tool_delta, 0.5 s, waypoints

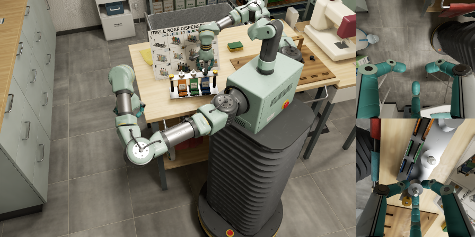R 107 1084 1356, 0 100 0, 0 0 100, 30, tips 0 -23 147, 19 11 147, -20 12 148. L -230 916 830, 0 100 0, 73 0 69, 44, tips 0 30 132, 26 -15 133, -26 -15 133. Base. Camera 1231, -3 74 67, 100 4 0

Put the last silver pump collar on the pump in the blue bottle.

R499499500500499597483t500511494i485491491m516490490 L500500500500500500499t500500500i500500500m500500500 B500500500
